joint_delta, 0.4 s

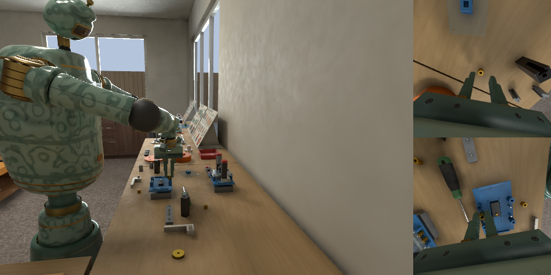R joints 79 8 -99 90 101 -95 21, 408 24 867, 0 0 -100, -100 -5 0, 13. L joints 53 65 -74 104 92 -85 -7, 402 360 822, 0 0 -100, -95 -31 0, 32. Torso joints 353. Base. Camera 455 -958 1216, 11 97 -20, 99 -11 1

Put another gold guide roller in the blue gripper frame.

R493496498493493504497487 B500500500
